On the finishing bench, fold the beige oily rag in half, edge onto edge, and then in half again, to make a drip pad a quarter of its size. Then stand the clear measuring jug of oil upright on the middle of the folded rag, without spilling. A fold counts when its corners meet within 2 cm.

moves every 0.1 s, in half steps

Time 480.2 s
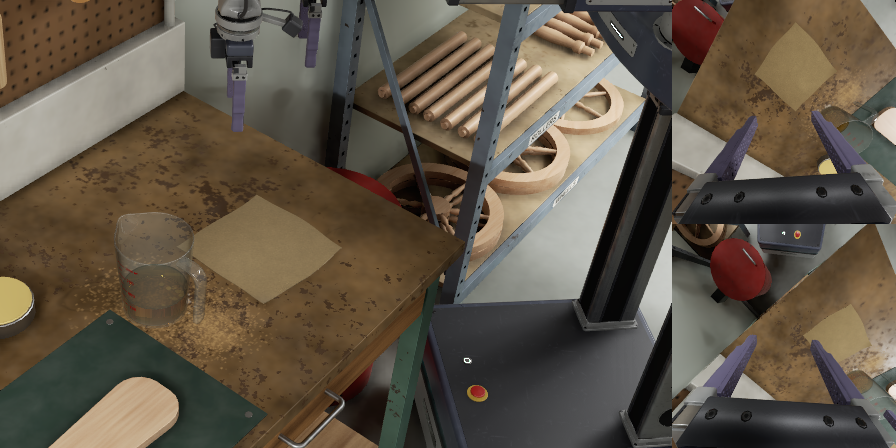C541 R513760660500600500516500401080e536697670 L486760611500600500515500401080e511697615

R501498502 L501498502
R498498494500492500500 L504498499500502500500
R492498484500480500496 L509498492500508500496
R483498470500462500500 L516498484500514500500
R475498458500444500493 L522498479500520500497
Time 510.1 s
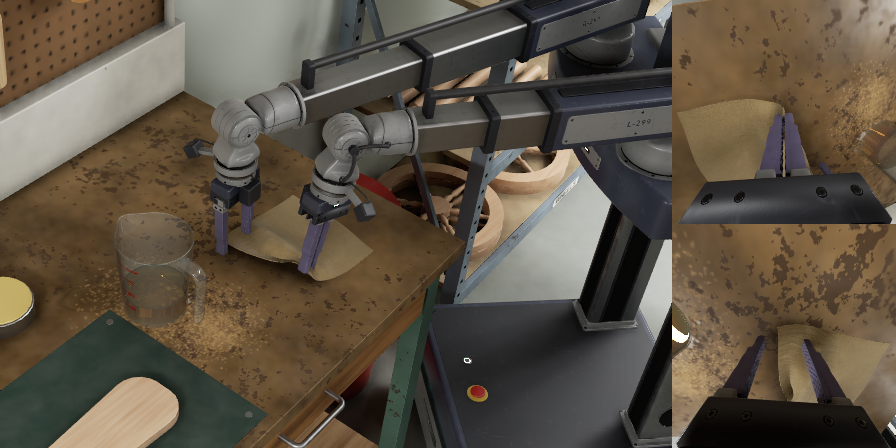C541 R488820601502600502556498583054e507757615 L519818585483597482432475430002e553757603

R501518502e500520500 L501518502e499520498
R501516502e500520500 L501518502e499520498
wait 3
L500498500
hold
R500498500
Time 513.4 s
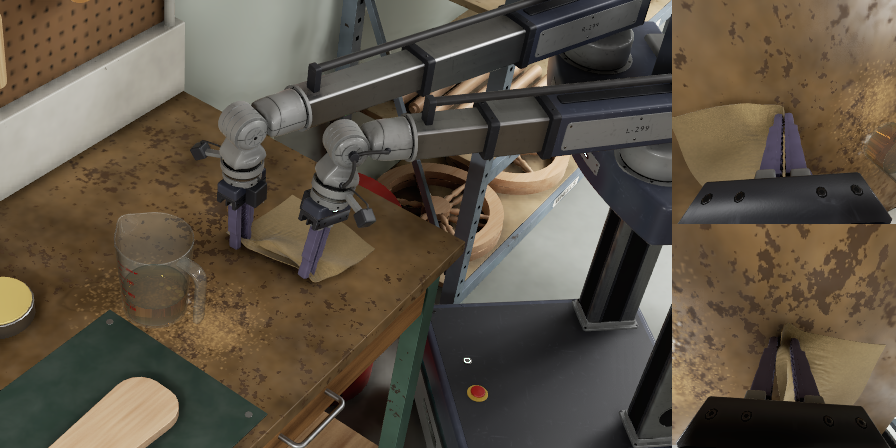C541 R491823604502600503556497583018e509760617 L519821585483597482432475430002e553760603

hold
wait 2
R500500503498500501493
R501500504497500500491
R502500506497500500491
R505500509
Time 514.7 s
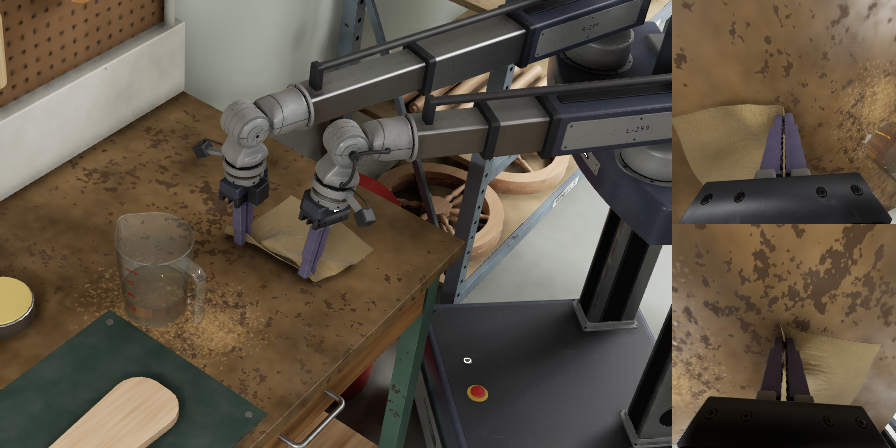C541 R492823606502600503556497583005e510760618 L519821585483597482432475430002e553760603

R500500503493500504490
R500500503486500509500 L500500500500500497500
R501498502480500517500
R503494503474500522500 L500500503499500498500
R504490505471502524500 L503500503497498500500
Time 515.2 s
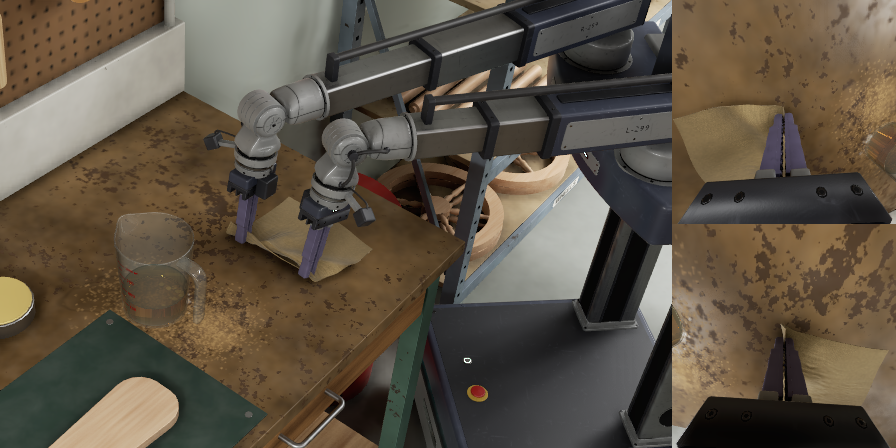C541 R492822606490599488555515582002e517760626 L519821585484597482432476431002e553760604

R506484508468502524500 L505496506494498502500
R509476511471502524500 L509486508485498510500
R512470514472500523500 L513476513476498518500
R514468517474502522500 L517466514472498523500
R517464520474502522500 L518462516472500526500
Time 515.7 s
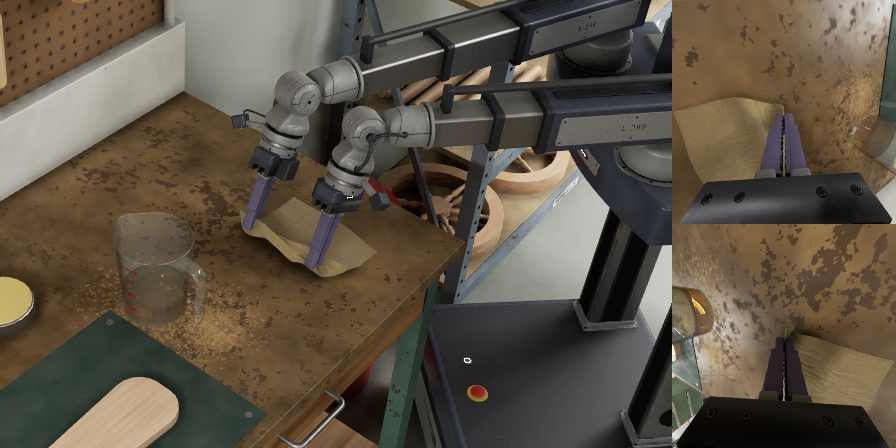C541 R494817609472590466551544574002e531760642 L522817588473590466438457435002e561760613

R523460525471504521500 L525456521472498526500
R530458533473504520500 L534456529474496525500
R547470550481506511500 L551468543484494516500
R559488565493506501500 L566488554498494507500
R555514563507506489500 L563514551513494494500
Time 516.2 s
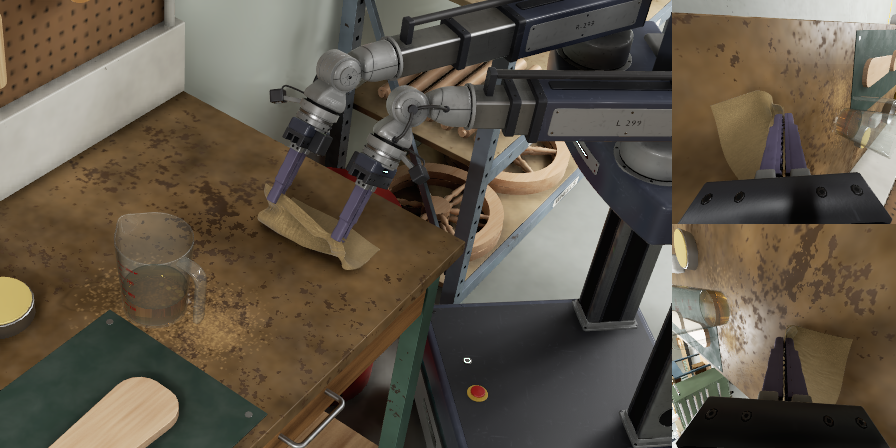C541 R505811620462581454549559564002e548760659 L533810598462580455447441440002e580760628

R544532549519506479500 L549534540523496484500
R526540531526506475500 L530540524528496477500
R514536520528504477500 L521536513528498477500
R506526513522502482500 L514526507523498481500
R502516509515500487500 L507516502516500484500
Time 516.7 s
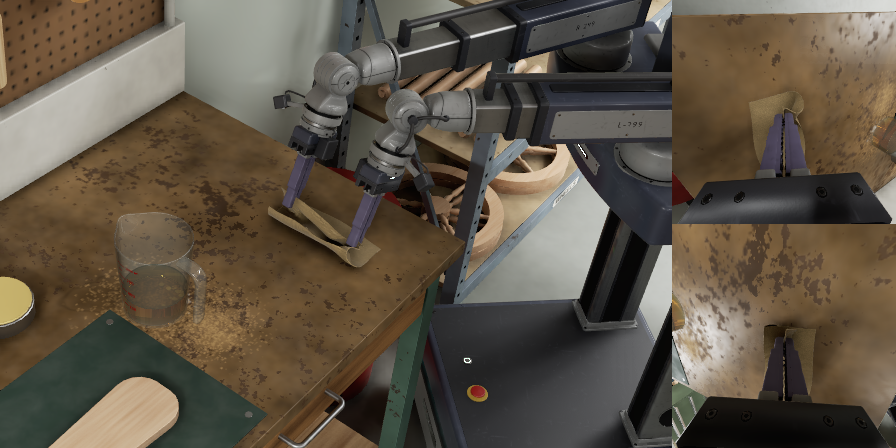C541 R511818625476593471559538571002e547760657 L538818603475593472441462429002e579760625

R499508506509500492500
hold
L504500499
hold
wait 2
R494498499 L498498494
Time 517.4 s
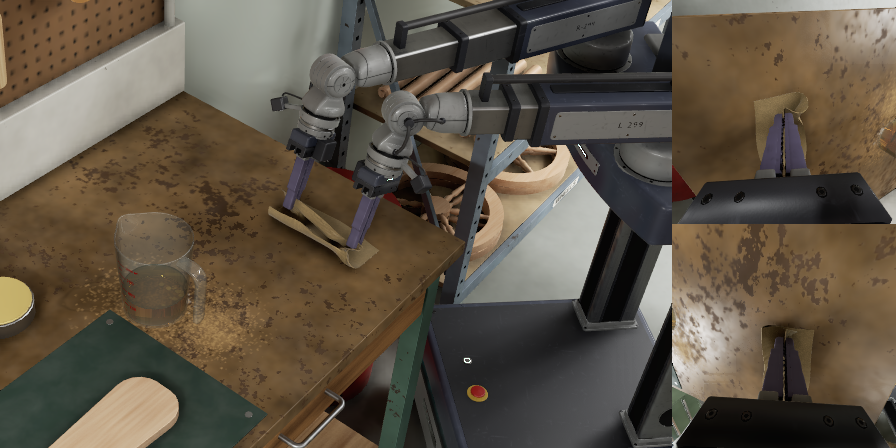C541 R511819626478594473560535572002e546760656 L539819603477594474440465428002e578760624

R491498495 L495498491499498498500
R488498489500502500500 L490498488
R488498486498500501500 L488498486
R490498488 L490498488498500501500
R492498491 L492498491
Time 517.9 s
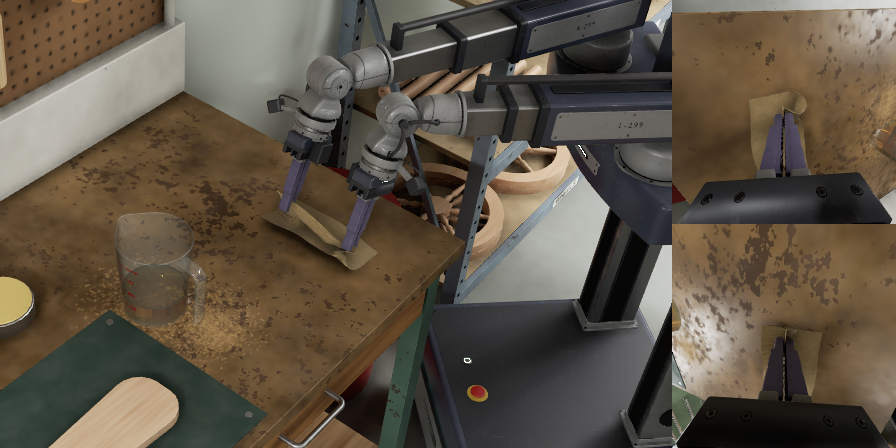C541 R509819623478593472559536572002e544760654 L536819601477593472441464428002e575760622

L496498495
hold
R500498500
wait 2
R504500505503502500512 L504500505502500499511
R508500509504502499524 L508502509503500497524
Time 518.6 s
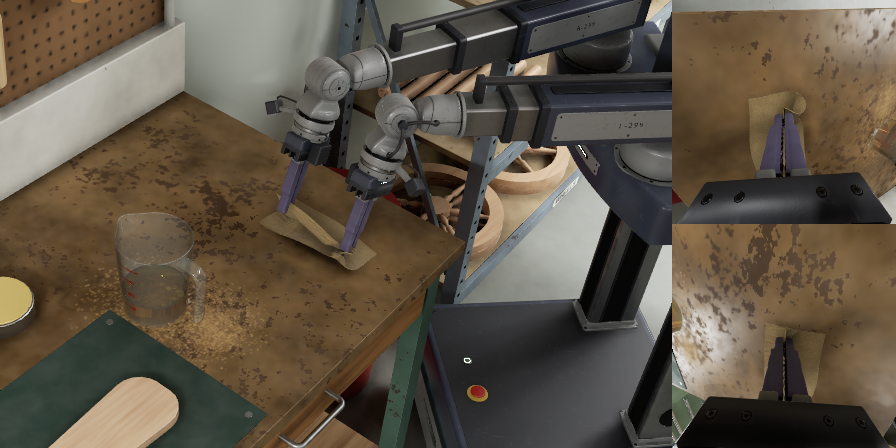C541 R509819623477593472560536572002e544760653 L536819600477593473440464428002e575760622

R512500514502500499500 L510500512500500497500
R512496514498500501531 L512496514497500500533
R513494515495500504500 L513494515495500504500
R512494514495500504521 L513494515497500505523
R512492514495500504500 L512492514495500504500
